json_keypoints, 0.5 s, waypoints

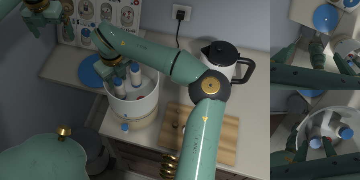R 474 -23 244, 0 0 -100, 74 -68 0, 41. L 560 190 353, 0 0 -100, 0 -100 0, 110. Camera 60 -184 919, 49 12 -86, 14 -99 -6
{"right": {"points": [475.0, -23.3, 364.1, 452.0, -2.8, 244.2, 496.8, -44.0, 244.0]}, "left": {"points": [560.2, 189.5, 472.5, 560.2, 124.5, 352.5, 560.1, 254.5, 352.5]}}

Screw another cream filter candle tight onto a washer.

{"right": {"points": [474.6, -23.9, 364.1, 446.5, -13.6, 244.2, 501.6, -34.9, 244.0]}, "left": {"points": [560.1, 189.7, 472.5, 560.2, 124.7, 352.5, 560.1, 254.7, 352.5]}}
